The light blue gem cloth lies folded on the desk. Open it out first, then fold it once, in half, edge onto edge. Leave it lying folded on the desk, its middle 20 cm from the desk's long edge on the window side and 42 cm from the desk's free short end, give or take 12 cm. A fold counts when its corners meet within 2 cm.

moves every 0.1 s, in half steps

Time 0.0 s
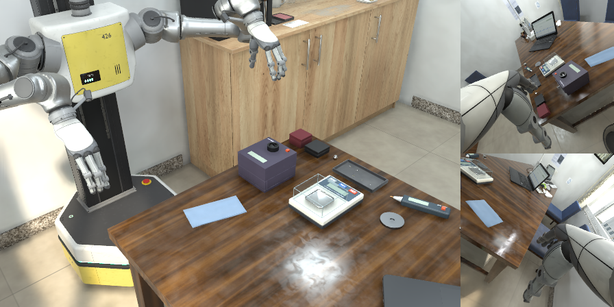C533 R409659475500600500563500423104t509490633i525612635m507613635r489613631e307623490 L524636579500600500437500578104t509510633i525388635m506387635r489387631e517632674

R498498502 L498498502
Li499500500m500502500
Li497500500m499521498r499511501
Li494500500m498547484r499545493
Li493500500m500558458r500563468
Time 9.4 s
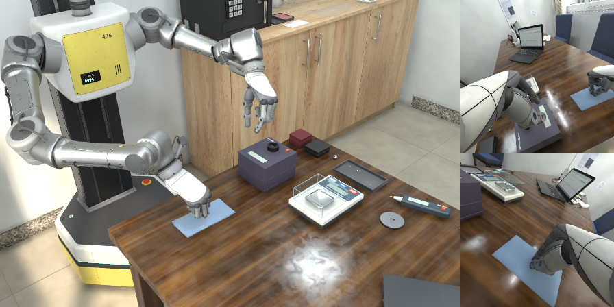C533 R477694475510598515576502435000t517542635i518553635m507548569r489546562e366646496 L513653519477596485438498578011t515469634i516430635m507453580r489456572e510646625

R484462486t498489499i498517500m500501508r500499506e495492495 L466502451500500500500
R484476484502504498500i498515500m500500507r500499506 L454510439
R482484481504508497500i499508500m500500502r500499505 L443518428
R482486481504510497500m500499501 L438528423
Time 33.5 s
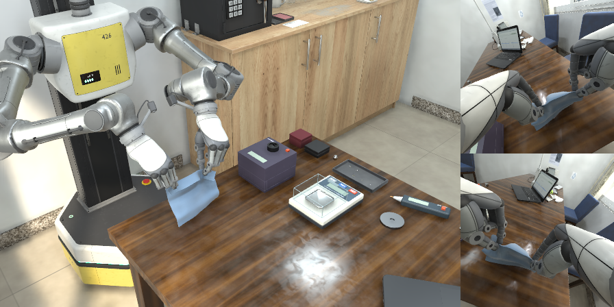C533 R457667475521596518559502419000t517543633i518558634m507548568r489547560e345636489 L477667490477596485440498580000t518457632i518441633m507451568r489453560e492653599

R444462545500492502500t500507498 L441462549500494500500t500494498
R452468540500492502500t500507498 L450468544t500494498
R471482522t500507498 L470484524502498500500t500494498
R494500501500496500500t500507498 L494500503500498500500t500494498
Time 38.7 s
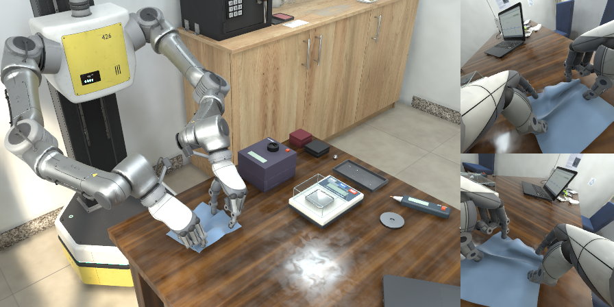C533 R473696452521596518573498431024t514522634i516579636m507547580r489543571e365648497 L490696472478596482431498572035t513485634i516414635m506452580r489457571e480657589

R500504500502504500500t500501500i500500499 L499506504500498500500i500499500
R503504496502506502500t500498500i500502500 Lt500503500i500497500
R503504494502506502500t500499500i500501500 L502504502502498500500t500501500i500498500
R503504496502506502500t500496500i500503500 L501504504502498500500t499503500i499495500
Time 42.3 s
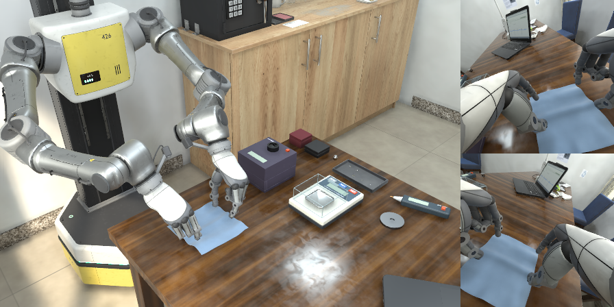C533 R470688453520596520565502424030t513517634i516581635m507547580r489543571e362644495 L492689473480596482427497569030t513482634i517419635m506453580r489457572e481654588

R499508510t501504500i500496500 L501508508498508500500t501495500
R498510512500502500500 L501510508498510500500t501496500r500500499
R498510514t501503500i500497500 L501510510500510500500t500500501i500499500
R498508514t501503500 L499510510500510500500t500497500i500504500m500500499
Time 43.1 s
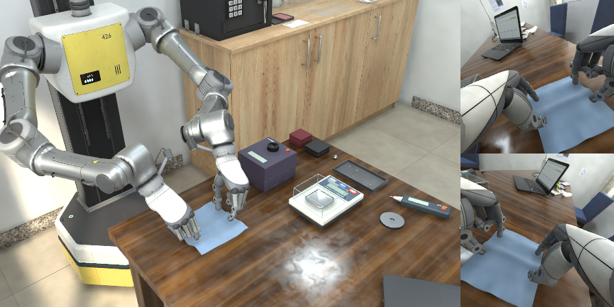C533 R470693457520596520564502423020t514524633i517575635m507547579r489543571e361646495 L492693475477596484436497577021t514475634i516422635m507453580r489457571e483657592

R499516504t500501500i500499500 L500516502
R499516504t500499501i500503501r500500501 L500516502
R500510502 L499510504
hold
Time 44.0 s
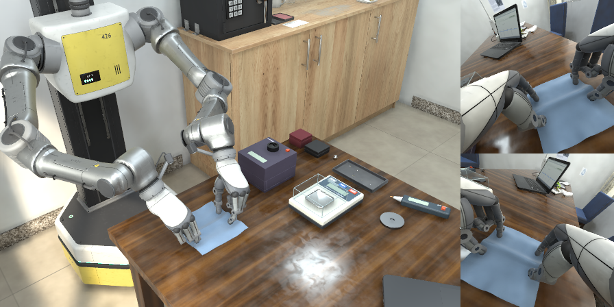C533 R470696457520596519564502423017t515527634i517574635m506547580r489543571e361648495 L492696475477596484436498577020t514474634i516423635m507453580r489457571e483658592

Lt501490498i501509498m500500496r500500497
Rt500501500i499500500 Lt501489498i501511498r500500497
Rt500503500i500499500 Lt500491498i501508499m500500497r500500497
Rt501507499i501495499m500500499r500500498 Lt500494499i501505499m500500497r500500497
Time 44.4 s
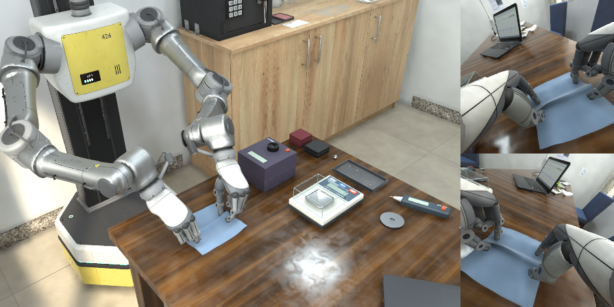C533 R470696457520596519564502423016t515528634i517574635m506547580r489543571e361648495 L492697475477596484436497577004t517463632i518434633m507453576r489457567e483658592

Rt501511497i501490498m501500496r500500497 Lt499497500i500503500m500500497r500500497
Rt501510497i501490498r500500497 Lt499502501i499499501m500500497r500500497
Rt500507498i500493498m500500497r500500497 Lt499501501i499500501m500500497r500499497
Rt499504499i500496499m500500497r500500497 Lt499498500i500502500m500500497
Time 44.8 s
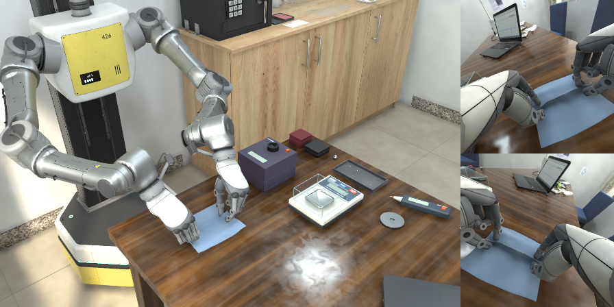C533 R470697457520596519564502423000t517539631i518563633m507547575r489544567e361648495 L492696475477596484436497577002t517462632i517435634m507453572r489456563e483658592

R499500504t499502500m500500497r500500497 Lt500496499i501504499m500500497r500499498
Rt499502500i500498500m500500497r500501497 L498502502t500494499i501505499m500499497r500499498
Rt499502500i500498500m500500497r500501497 Lt500495499i500505499
Rt499502500i500498500m500500497r500501497 Lt500497500i500502500r500499499
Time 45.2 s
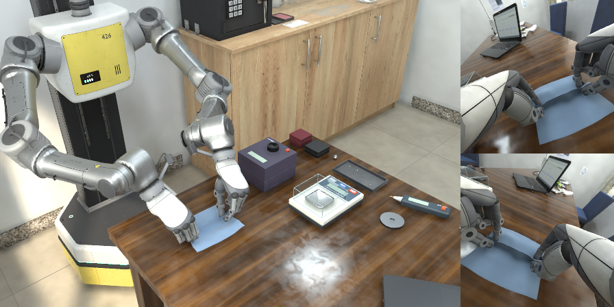C533 R470697457520596519564502423000t517541631i518561632m507547572r489544564e361648495 L492697475477596484436497577000t517458632i518439633m507452569r489455561e482658592

Rt499503500i500498500m500500497r500501497 Lt499496499i500504499m500499499r500498499
Rt499503500i500498500m500501498 Lt500496499
Rt499503500i500497500m500501498r500501499 Lt500496499
Rt499503499m500501499r500501499 Lt500496499i501504499
Rt500504499i501496499m500501499 Lt500496499
Rt500504499i501496499 Lt500496499i501505499
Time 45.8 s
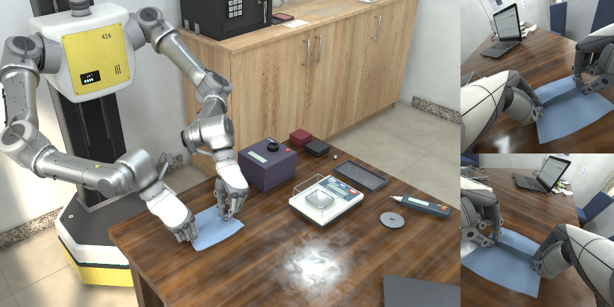C533 R470697457520596519564502423000t517543632i518560633m507548568r489546560e361648495 L492697475477596484436497577000t518457632i518440633m507451567r489453560e482658592

Rt500504499 L500502502t500496499
Rt499504499i500496499 Lt500495499
Rt499505499i500495499 Lt500495498i501505498
Rt500505499 Lt500495498
R500502502t500505499 Lt500495498i501506498
Rt500506498i501494498 Lt500495499
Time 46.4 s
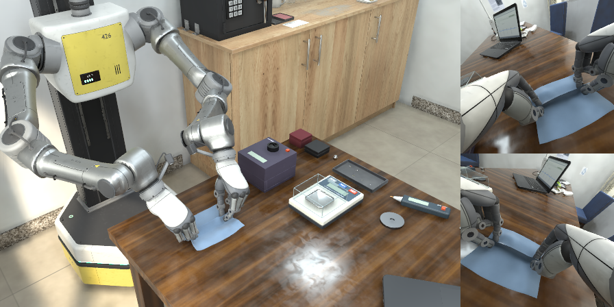C533 R470696457520596519564502423000t517543633i518559634m507548568r489546560e361648495 L492697475477596484436498577000t518457632i518440634m507451567r489453560e482658592

R500494502t500506498 L500494502t500494499
R500486502t500506498 L500486502t500494498i500506498
R502470500498500498500t500506498 L502470500496500497500t500496499i500505499e509482495
R506456499495500495500t500506498 L506456499495500495500t499500500i500502500
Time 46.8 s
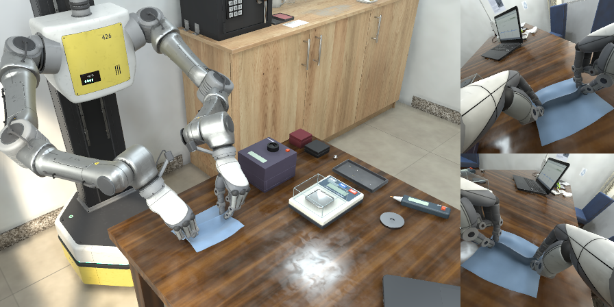C533 R470693456521596519564501423000t517543633i518559634m507548568r489546560e361647495 L492693474478596483436499577000t517457633i518440634m507451567r489453560e483657592

R513442492487500490500t500506498 L513442492489500490500t499500500i500501500m500501502r500501501
R522438485482500485500t500506498 L519438482483502488500m500501503r500502502
R530444476482502485500t500506498 L528446471480502485500m500501503r500502503
R537456469482502485500t500506498 L535458464482500485500t500498500m500500502
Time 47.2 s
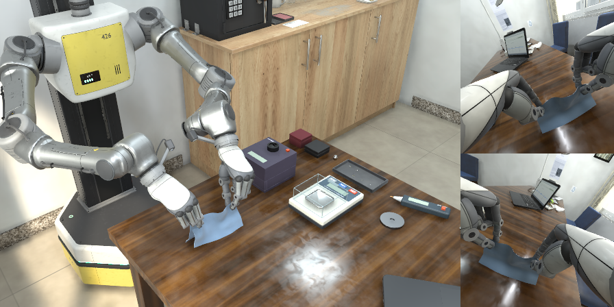C533 R476681452530595508563487423000t517543633i518559634m507548568r489546560e361642494 L497682469487595473437513577000t517457633i518440634m507452570r489455563e485653591

R546466458482500485500t500506498 L544466456482500485500t500497499i501503499r500500501
R551472448482500485500t500506498 L549472448482500485500t500496499i501504499r500499499
R549478450483500488500t500506498 L549478450483500488500t500495498i501505498m500500498r500499498
R538482459485502488500t500506498 L542482459485500490500t500494498i501506498m500499498
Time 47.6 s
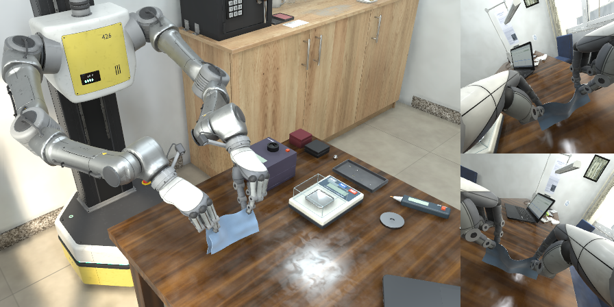C533 R487676441538593497561473426000t517543633i518559634m507548568r489546560e371639497 L508677458495593463439527575000t518456633i518440634m507452570r489454562e480647585

R522488475t500506498 L525486477489500492500t500493498i501507498m500499498r500499498
Rt500506498 Lt500493498
Rt500506498 L502498502t500495498i500506498m500500499
Rt500506498 Lt500497499i500503499
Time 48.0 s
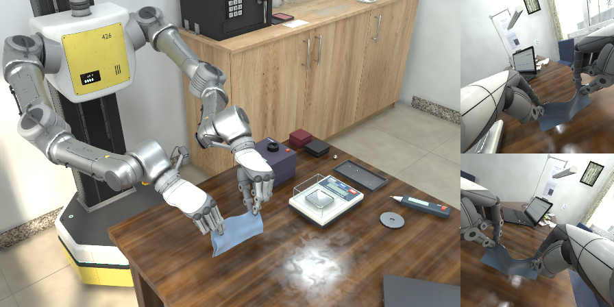C533 R489675438540591495560469426000t517543633i518559634m507548568r489546560e375638499 L511675456497591459440531574000t517457633i518441634m507451568r489453560e478645582

Rt500506498 Lt500498500i500502500m500501501r500501502
Rt500506498 Lt500498500m500501502
Rt500506498 Lm500501503r500501503
Rt500506498 L497498506t500497499i500503499
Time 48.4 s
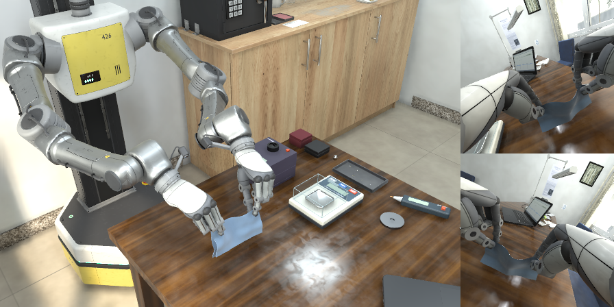C533 R489675438540591494560469426000t517543633i518559634m507548568r489546560e375638499 L510675455497591459440531574000t517457634i518440635m507452571r489454563e478645582

R499496506t500506498 Lt500496499
Rt500506498 L497498506t500496499m500500501
Rt500506498
Rt500506498 Lt500497499
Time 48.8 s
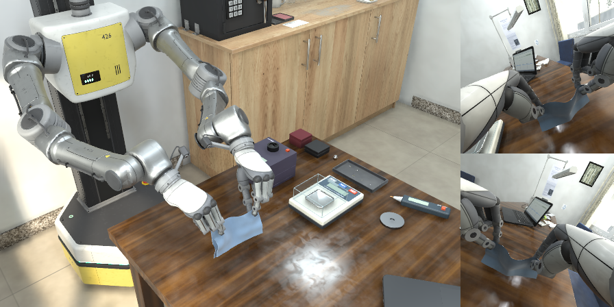C533 R489675438540591494560469426000t517543633i518559634m507548568r489546560e375638499 L510676456497591459440531574000t517457634i517440635m507453572r489455564e478646582

Rt500506498
Rt500506498
Rt500506498
Rt500506498
